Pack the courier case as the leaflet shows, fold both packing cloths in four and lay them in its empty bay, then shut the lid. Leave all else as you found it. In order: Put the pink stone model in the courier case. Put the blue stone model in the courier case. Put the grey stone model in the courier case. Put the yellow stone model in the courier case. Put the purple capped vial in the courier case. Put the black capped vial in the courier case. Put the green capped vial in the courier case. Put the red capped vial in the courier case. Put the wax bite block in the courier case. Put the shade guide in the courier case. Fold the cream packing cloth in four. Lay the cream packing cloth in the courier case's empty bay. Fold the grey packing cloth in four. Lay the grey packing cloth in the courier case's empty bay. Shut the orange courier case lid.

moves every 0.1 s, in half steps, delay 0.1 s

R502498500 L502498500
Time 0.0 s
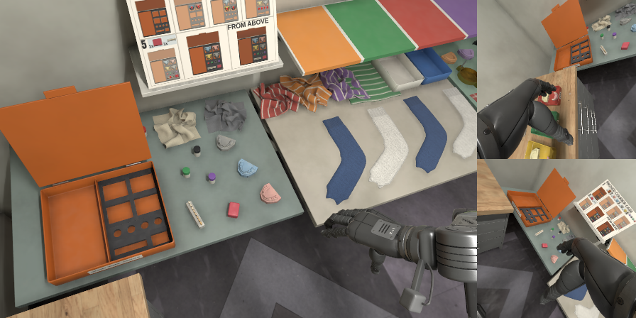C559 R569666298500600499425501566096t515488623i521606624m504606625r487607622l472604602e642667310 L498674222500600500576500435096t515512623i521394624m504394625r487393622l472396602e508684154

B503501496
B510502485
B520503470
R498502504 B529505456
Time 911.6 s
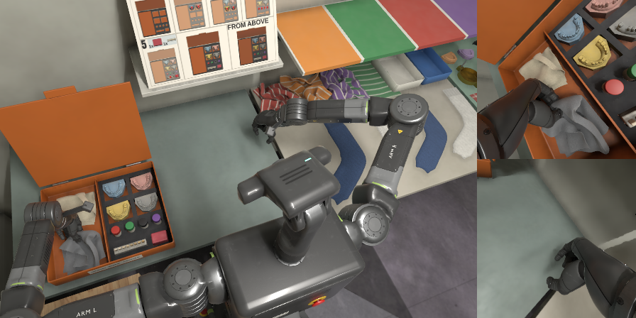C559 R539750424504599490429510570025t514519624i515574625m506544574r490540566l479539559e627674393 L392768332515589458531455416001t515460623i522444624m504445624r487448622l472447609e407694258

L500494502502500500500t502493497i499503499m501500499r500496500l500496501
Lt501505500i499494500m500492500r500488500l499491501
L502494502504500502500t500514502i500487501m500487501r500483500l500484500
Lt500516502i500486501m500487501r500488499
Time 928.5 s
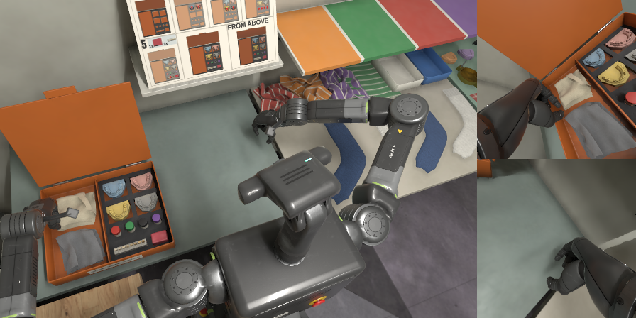C559 R539750424504599490429510570025t514519624i515574625m506544574r490540566l479539559e627674393 L384744336500599490535491407000t515464625i516443626m506456574r490460566l478461560e414692243

Le500508500
hold
hold
L495512512500500502500
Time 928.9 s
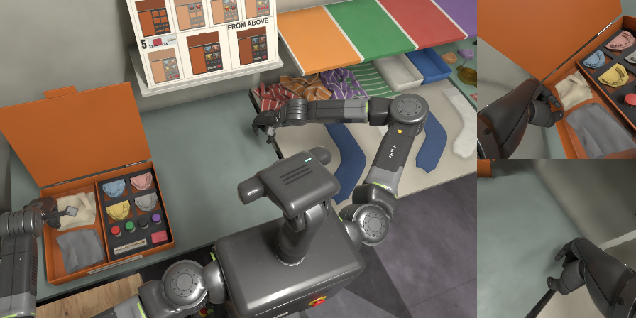C559 R539750424504599490429510570025t514519624i515574625m506544574r490540566l479539559e627674393 L384743336500599490535490407000t515464625i516443626m506456574r490460566l478461560e413693244

L491526521500500504500
L486534527500502504500
L484534529500502506500
L484532527502500506500
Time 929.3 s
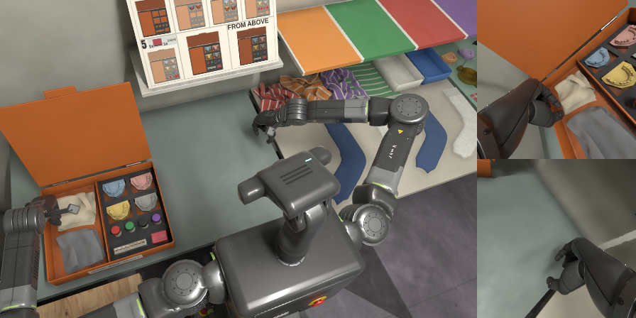C559 R539750424504599490429510570025t514519624i515574625m506544574r490540566l479539559e627674393 L381749341497599490534491407000t515464625i516443626m506456574r490460566l478461560e412693247

L486532527502500506500
L486532527502500506500
L486532525502500506500
L491526517
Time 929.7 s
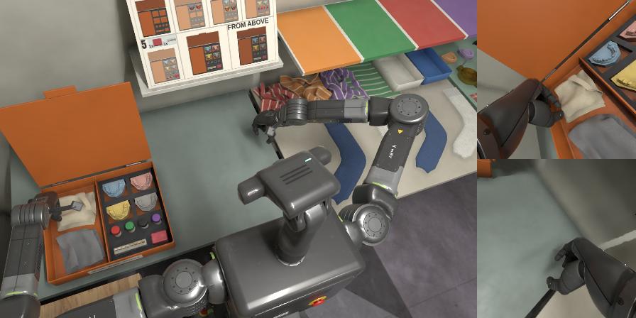C559 R539750424504599490429510570025t514519624i515574625m506544574r490540566l479539559e627674393 L378757347493599490535493406000t515464625i516443626m506456574r490460566l478461560e409693254

L495520510
L498516504
L500514500
L502512500
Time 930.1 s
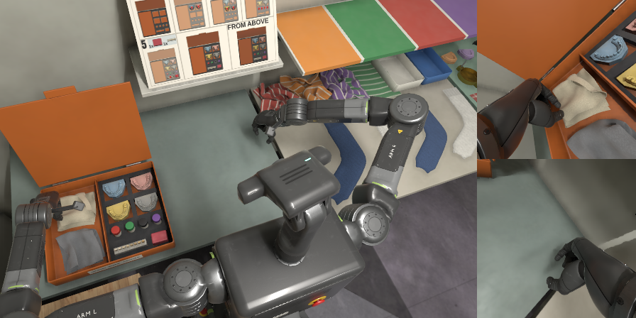C559 R539750424504599490429510570025t514519624i515574625m506544574r490540566l479539559e627674393 L376762349493599490535494406000t515464625i516443626m506456574r490460566l478461560e408694257

L504512500
L504510498
L502508496
L502508496
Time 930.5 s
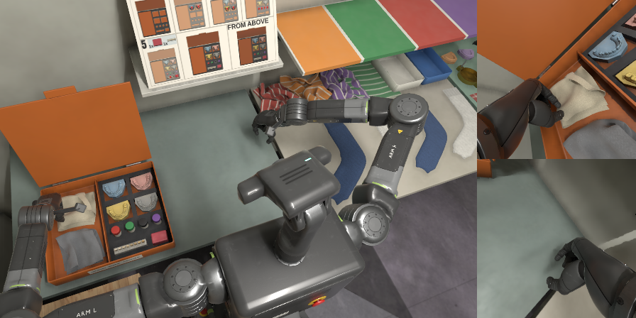C559 R539751424504599490429510570025t514519624i515574625m506544574r490540566l479539559e627674393 L376765348493599491535494406000t515464625i516443626m506456574r490460566l478461560e407694258

L502510496
L504510496
L504510494
hold
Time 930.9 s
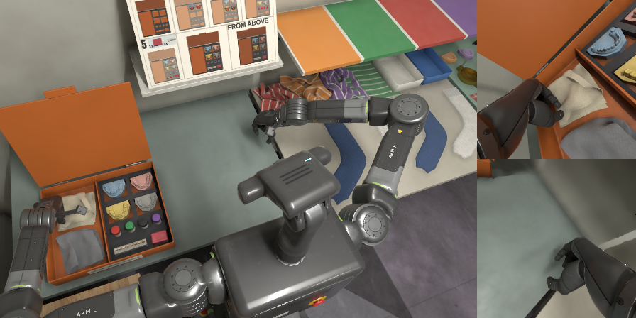C559 R539750424504599490429510570025t514519624i515574625m506544574r490540566l479539559e627674393 L376767348492599491535494406000t515464625i516443626m506456574r490460566l478461560e407694257

hold
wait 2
L502490500
L504480498
L504476498
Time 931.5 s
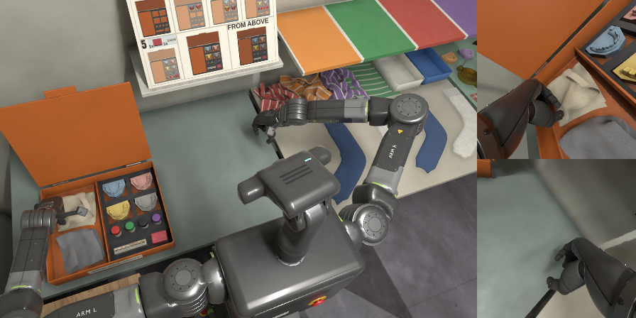C559 R539751424504599490429510570025t514519624i515574625m506544574r490540566l479539559e627674393 L376767347492599491535494406000t515464625i516443626m506456574r490460566l478461560e407694257

L502476500
L504472500500502502500
L506468498502506502500
L510458499504510502500
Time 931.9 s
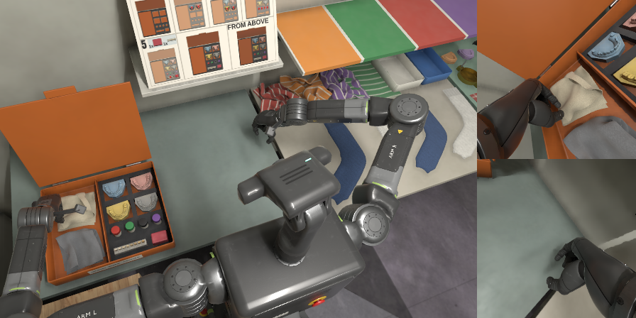C559 R539750424504599490429510570025t514519624i515574625m506544574r490540566l479539559e627674393 L377763347492599491534494406000t515464625i516443626m506456574r490460566l478461560e408694256

L512450499504514500500
L512448497504518500500
L512450497506518500500
L514450499506516502500
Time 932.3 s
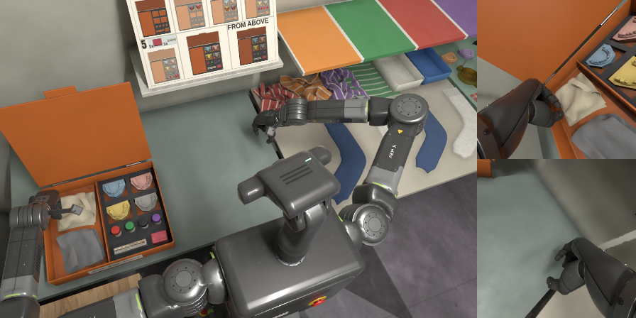C559 R539750424504599490429510570025t514519624i515574625m506544574r490540566l479539559e627674393 L379753347490599494525497403000t515464625i516443626m506456574r490460566l478461560e409693252

L512454499504514502500
L508470499502510500500
L504488500
hold
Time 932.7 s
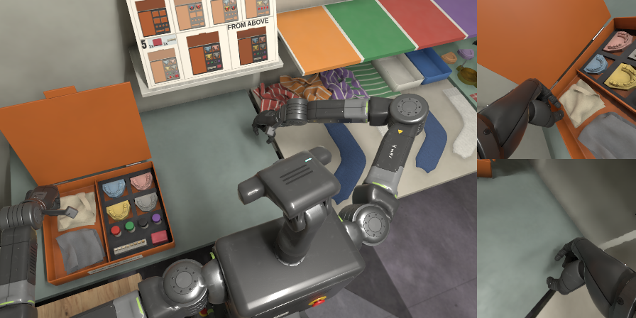C559 R539750424504599490429510570025t514519624i515574625m506544574r490540566l479539559e627674393 L381745347489599499515500401000t515464625i516443626m506456574r490460566l478461560e411692249

hold
L509472509502514504500t500502500i500498500
L517448515501528510500t500508500i499492500
L519434517501534512500t500513500i499487500
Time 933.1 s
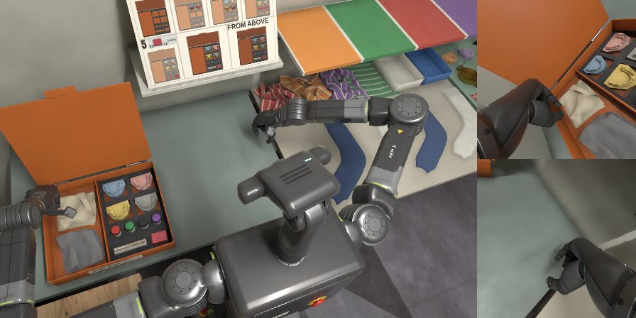C559 R539751424504599490429510570025t514519624i515574625m506544574r490540566l479539559e627674393 L381743347488599500511501401000t515464625i516442626m506456574r490460566l478461560e410692250

L519436515501534512500t500517500i499483500
L519436515501534512500t500518500i500482500
L519438513501534512500t500519500i500481500
L519436513501534510500t500519500i500482500
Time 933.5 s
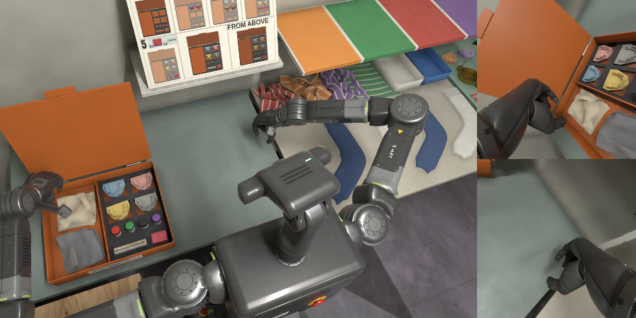C559 R539750424504599490429510570025t514519624i515574625m506544574r490540566l479539559e627674393 L384730351479598505486502401025t515481625i515425626m506456575r490460566l478461560e409692252

L517436515501532510500t500519500i500482500
L516434523505532512500t500516499i500485499
L518434531507532513500
L520432537507532513500
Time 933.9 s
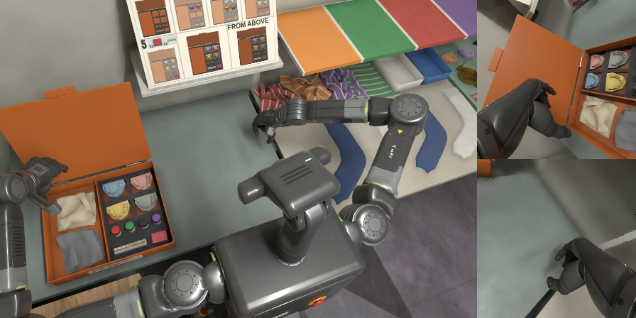C559 R539750424504599490429510570025t514519624i515574625m506544574r490540566l479539559e627674393 L387716355473596513462501408060t515504625i515402626m506456575r490460566l478461560e407692257

L519432541509532513500t500502500
Re500500498 L519434541509532511500e491484547
L519434539509532511500e491482547
L519432539509532513500e492480554
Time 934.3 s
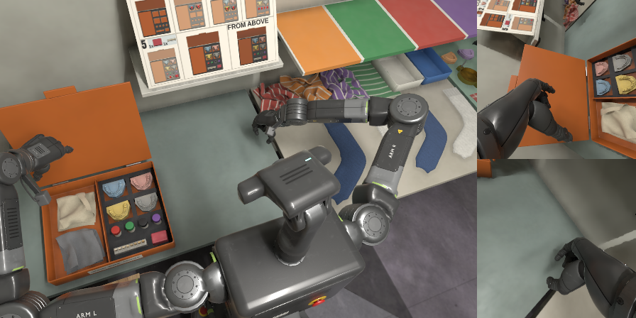C559 R539751424504599490429510570025t514519624i515574625m506544574r490540566l479539559e627674393 L390702364470592525441503419066t515509624i515398625m506456575r490460566l478461560e405690267

Re500500498 L517434541509532513500e494478556
L515430539511532513500
L515432539511530513500
L511446545509526509500
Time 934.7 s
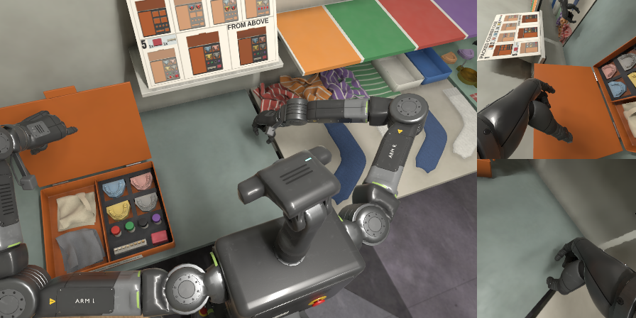C559 R539751424504599490429510570025t514519624i515574625m506544574r490540566l479539559e627674393 L393688373469587539423502436066t515509624i515398625m506456575r490460566l478461560e404685279

L507464549508520507500
L503476550506518504500
L501478552506516504500
L500478554508516505500
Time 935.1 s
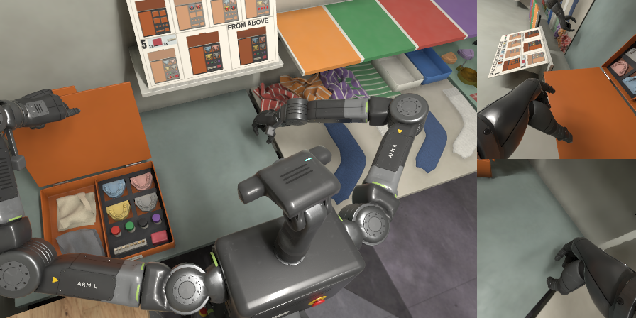C559 R539751424504599490429510570025t514519624i515574625m506544574r490540566l479539559e627674393 L395680384473583549413501450066t515509624i515398625m506456575r490460566l478461560e405681292

L501476552508516505500
L501476552506516504500
L501478546506514504500
L502484528504510502500
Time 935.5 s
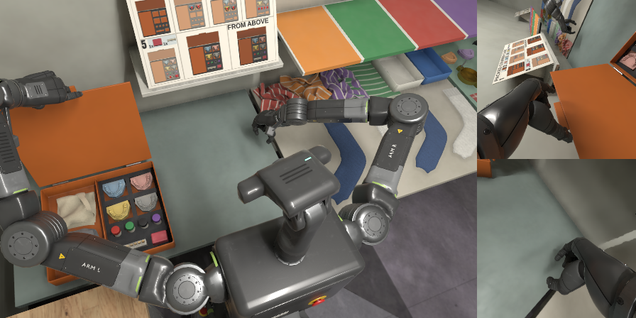C559 R539751424504599490429510570025t514519624i515574625m506544574r490540566l479539559e627674393 L394675396477580556408501461066t515509624i515398625m506456575r490460566l478461560e408677306

L503492508
hold
hold
hold
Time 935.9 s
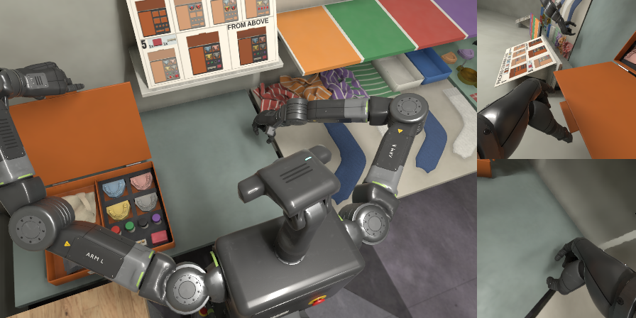C559 R539751424504599490429510570025t514519624i515574625m506544574r490540566l479539559e627674393 L394674400479578558406500466066t515509624i515398625m506456575r490460566l478461560e410674311

hold
L498502502t500504499i500496499
L496506506
L496508506
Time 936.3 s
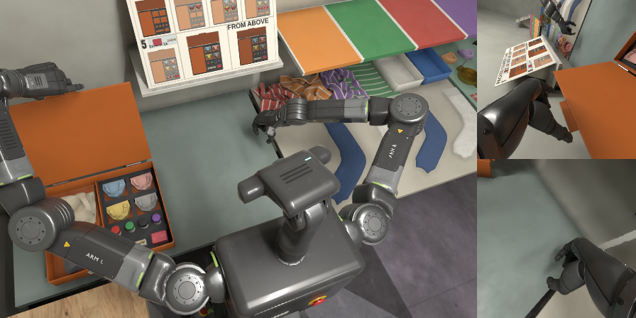C559 R539751424504599490429510570025t514519624i515574625m506544574r490540566l479539559e627674393 L394674400479578558406500465067t515509624i515397625m506456575r490460566l478461560e410675311

L496506506
L495508508
L497510510
L497510510
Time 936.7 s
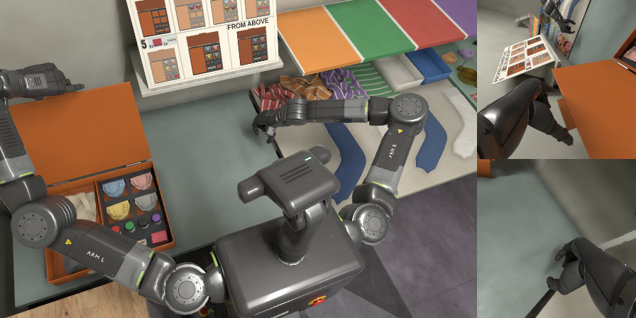C559 R539751424504599490429510570025t514519624i515574625m506544574r490540566l479539559e627674393 L392676402479579558406500465072t515512623i515394624m506456575r490460566l478461560e411675312

L499510510
L499510508
L499510508
L499510510
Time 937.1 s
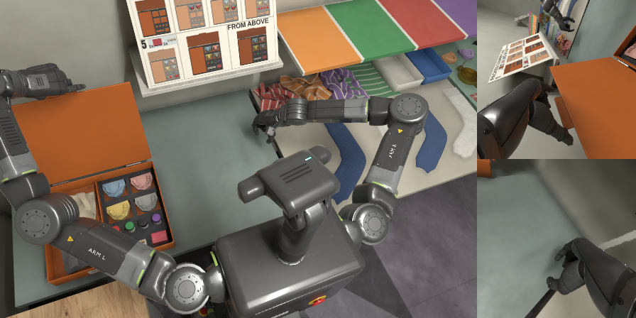C559 R539751424504599490429510570025t514519624i515574625m506544574r490540566l479539559e627674393 L391679404479578558406500465072t515512623i515394624m506456575r490460566l478461560e411676314

L499510510
L500506506
hold
hold
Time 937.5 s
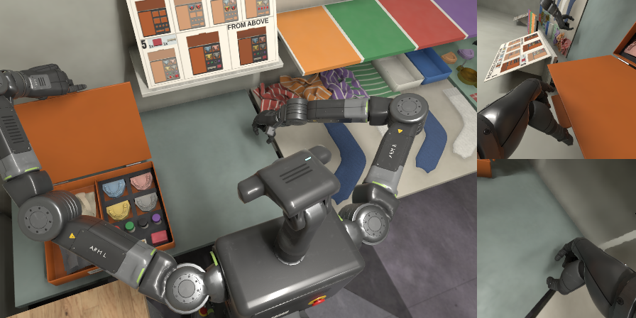C559 R539751424504599490429510570025t514519624i515574625m506544574r490540566l479539559e627674393 L391682406479579558406500465072t515512623i515394624m506456575r490460566l478461560e412676316

hold
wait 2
L504496496
Le497496492
hold
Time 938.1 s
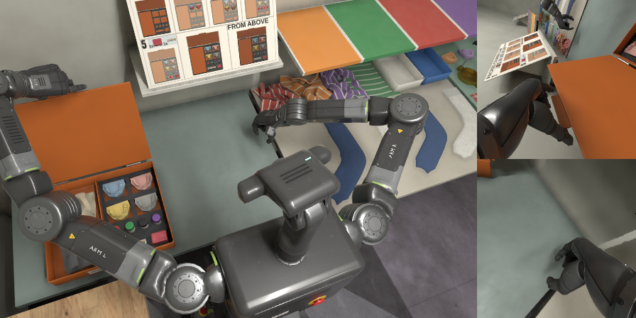C559 R539751424504599490429510570025t514519624i515574625m506544574r490540566l479539559e627674393 L391681406479578558406500465072t515512623i515394624m506456575r490460566l478461560e412677316

hold
hold
Lt500496501i500502501
Lt500490502i500508502
Lt500487501i500511501
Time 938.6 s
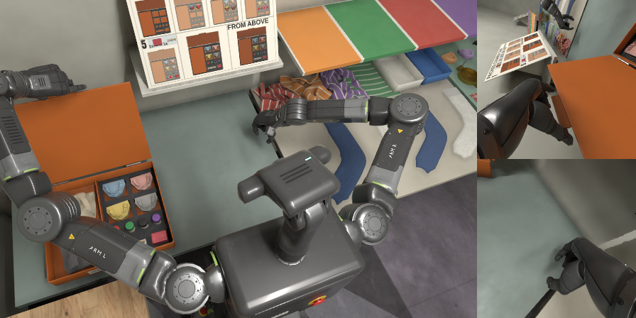C559 R539751424504599490429510570025t514519624i515574625m506544574r490540566l479539559e627674393 L391681406479578558406500465070t515511623i515395624m506456575r490460566l478461560e412676315

Lt500487501i500512501
Lt500498501i500511500
Lt500504500i500512500
Lt500503500i500503501m500500499
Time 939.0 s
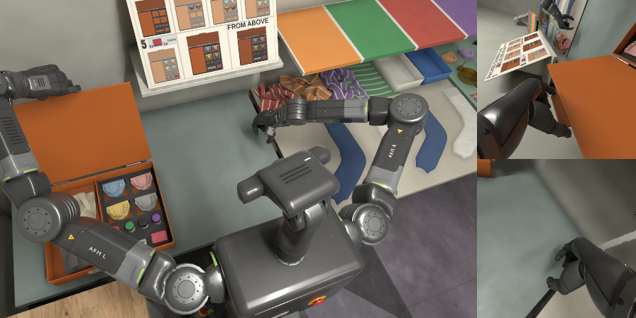C559 R539751424504599490429510570025t514519624i515574625m506544574r490540566l479539559e627674393 L391682406479578558406500465054t515502625i515409625m506456575r490460566l478461560e412676315

Lt500494501i500507501m500500497r500499498l500500498
Lt501485503i501511501r500500497l501500497
Lt500487502i501512500m500500497r500500497
Li501513500m500500497r500500497l501499497
